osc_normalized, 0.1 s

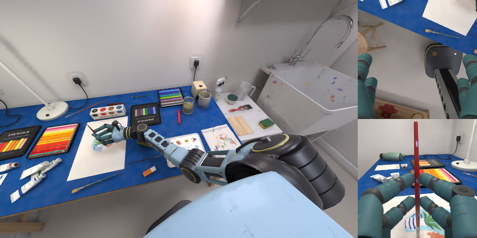R 612 100 118, 50 87 0, 87 -50 0, 3, tips 19 -10 131, 19 9 131, -19 10 131, -19 -10 131. L 465 329 404, 0 0 -100, 0 -100 0, 112, tips 19 66 131, 19 -66 131, -19 -66 131, -19 66 131. Base. Head -34 49. Camera 118 -42 613, 54 -37 -75, -56 -83 0

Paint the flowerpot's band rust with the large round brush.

[0.005, 0.010, -0.003, 0.000, 0.000, 0.000, 1.00, 0.000, 0.000, 0.000, 0.000, 0.000, 0.000, 0.000, 0.000, 0.000, 0.000, 0.000, 0.000, 0.000, 0.000, 0.000, 0.000, 0.000, 0.000, -1.00, 0.000, 0.000, 0.000, 0.000, 0.000, 0.000, 0.000, 0.000, 0.000, 0.000, 0.000, 0.000, 0.000, 0.000, 0.000, 0.000, 0.000]
